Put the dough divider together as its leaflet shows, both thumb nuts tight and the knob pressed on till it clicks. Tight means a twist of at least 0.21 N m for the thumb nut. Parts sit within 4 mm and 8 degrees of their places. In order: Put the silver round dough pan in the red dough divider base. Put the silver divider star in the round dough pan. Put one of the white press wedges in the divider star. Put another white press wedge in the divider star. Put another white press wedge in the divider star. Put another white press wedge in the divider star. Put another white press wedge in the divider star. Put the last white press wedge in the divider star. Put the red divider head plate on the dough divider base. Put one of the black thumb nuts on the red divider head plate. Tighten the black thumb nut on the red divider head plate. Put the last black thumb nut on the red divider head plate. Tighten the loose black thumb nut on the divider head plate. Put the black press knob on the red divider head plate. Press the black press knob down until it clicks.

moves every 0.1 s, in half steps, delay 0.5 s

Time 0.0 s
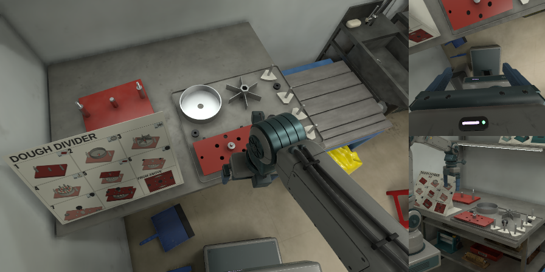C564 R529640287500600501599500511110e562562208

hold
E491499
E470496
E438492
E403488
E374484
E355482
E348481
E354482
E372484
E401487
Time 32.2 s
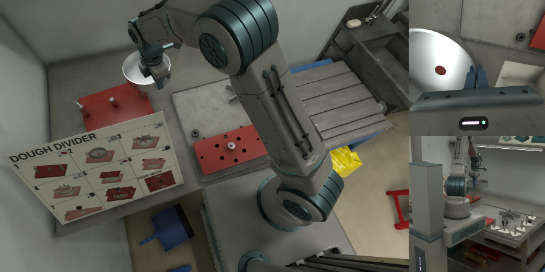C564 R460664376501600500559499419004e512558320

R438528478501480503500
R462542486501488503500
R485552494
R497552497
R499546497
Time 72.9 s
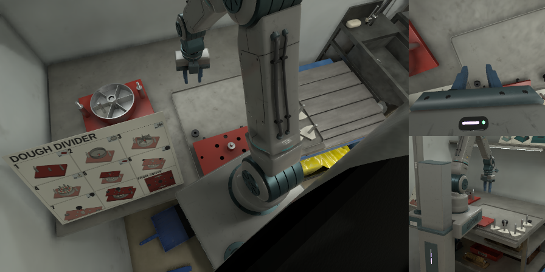C564 R495666385500600501599500513039e521545329

R606506509501508498500
R607508510500508497500
R608508508498506499500
R610508507500506500500
R610508507500506500500
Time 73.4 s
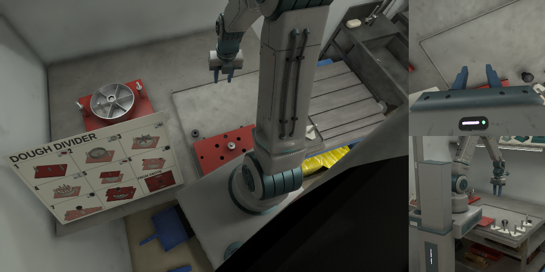C564 R522668387500600501600500507039e531543329

R608508508500508500500
R609506511500508500500
R612504511501506498500
R611504508501506498500
R605508506500506500497
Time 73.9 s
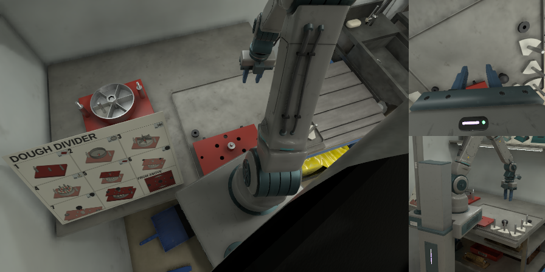C564 R552670389500600501600500500039e543544333

R588524506500506500500
R565540506
R535550503
R513554502501502498500
R500554497
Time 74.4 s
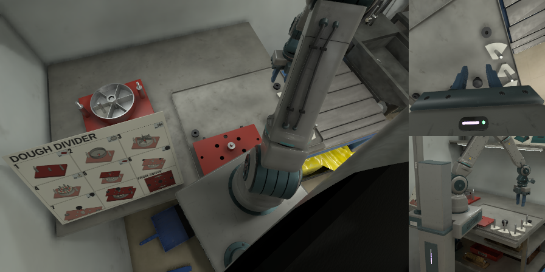C564 R578671391500600501600500495039e553547337

R496552495500500500497
R496544495
R498536499
R497524500
R499514502
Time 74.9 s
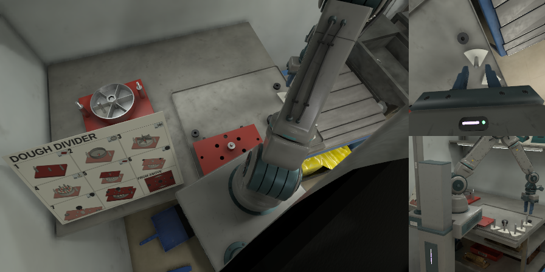C564 R592683392500600501600500491036e563555346

R498506499
hold
hold
hold
R502500501500500500492
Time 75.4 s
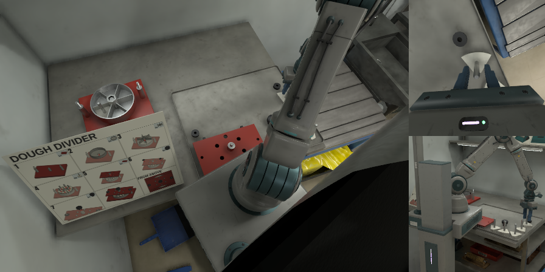C564 R591692391500600501600500492033e565559350

R503500502500500500468
hold
hold
hold
hold
hold
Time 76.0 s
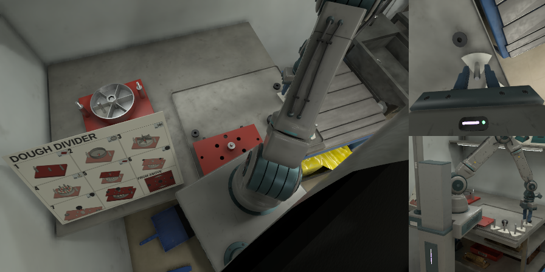C564 R591692391500600501600500492033e565560350

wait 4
R500480503
R500456503
R502428501
R501412498
R497402500
R489406502
R454430501498498499500
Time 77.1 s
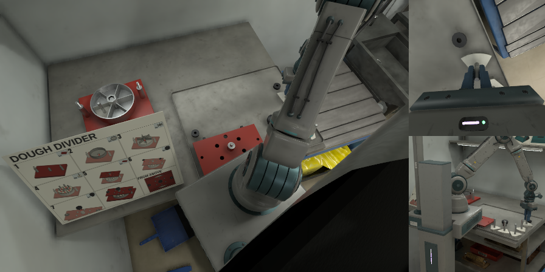C564 R592690392500600501600500492011e564558348

R420456498498494499500
R394478491500492500500
R388488486500492500500
R387494488500494500500
R383496493500494500500
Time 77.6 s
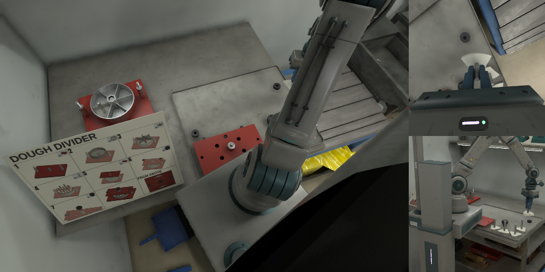C564 R590668392500600501600500492011e557547336

R382494494499492502500
R382492492499492502500
R383490490500492500500
R382492487500494500500
R382492487500494500500
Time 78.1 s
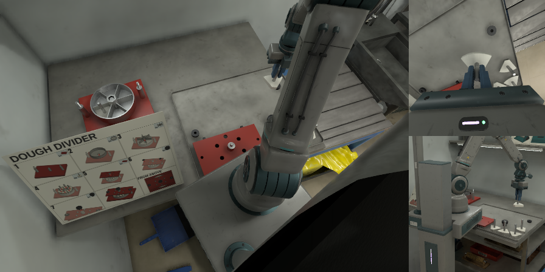C564 R566664390501600501600499497011e547543330

R384492488500492503500
R384492491500492503500
R386494492499492502500
R383494493500492500500
R383494493500494500500
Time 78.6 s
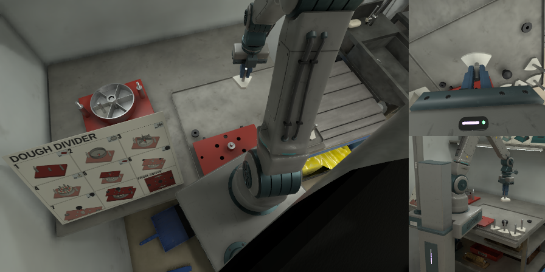C564 R533662388501600500600499504011e535540325

R386494495500492500500
R387496501500492500500e463516520
R388498504502492501500
R387500501502492501500
R386500500499490502500
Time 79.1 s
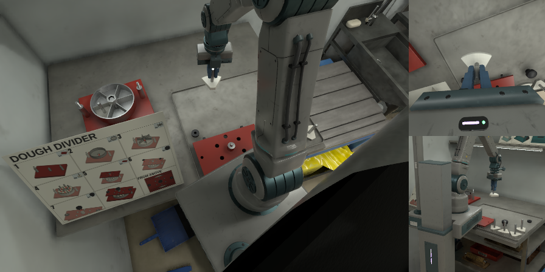C564 R504660386500600500599500511011e525542325

R385500504499490502500
R387502508500490500500
R388504506502488501500
R386504505502488501500
R387502508502488501500
